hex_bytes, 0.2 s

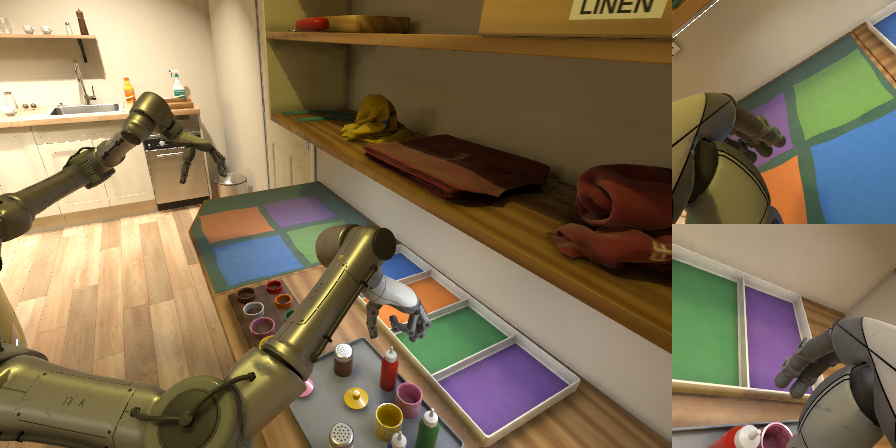R 126 535 563, 0 100 0, 100 0 -2, 61, tips 12 12 134, 25 89 135, 7 90 135, -11 44 72. L -398 396 1068, 0 100 0, -78 0 -63, 104, tips 9 10 133, 25 -112 135, 7 -113 135, -11 -113 131. Base. Camera 699, 1 46 89, 100 -2 0

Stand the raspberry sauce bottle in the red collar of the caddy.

8037FC887800800800693800800800800800800800800800800800800800800800800800800000800800800800800800800800800800800800800800800
